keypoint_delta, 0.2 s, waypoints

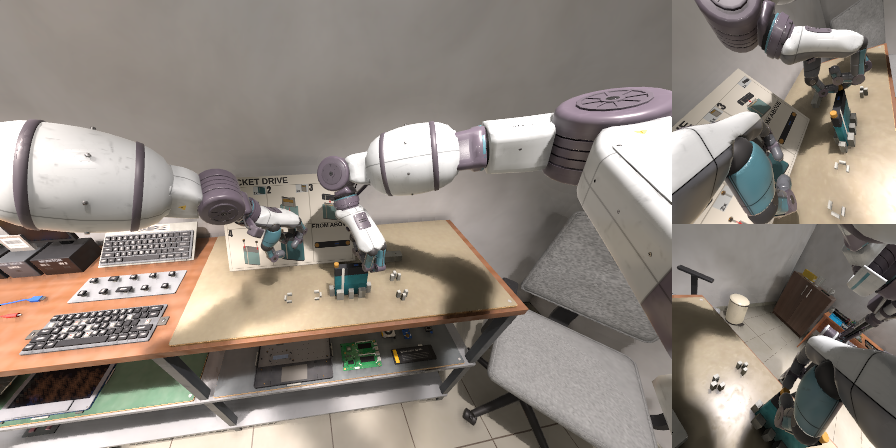R 80 456 414, 1 100 1, 45 0 -89, 0, tips 24 43 133, 27 71 135, 9 54 81. L -135 443 452, 0 100 0, -62 0 -79, 13, tips 24 -34 133, 26 -82 135, 9 -54 93. Camera 587, 0 61 79, 100 0 0

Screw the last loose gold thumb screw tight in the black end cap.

R500500502507500507487500493t502507497i501492497m500500498 L501500500497499496503499503i500499500m500500499
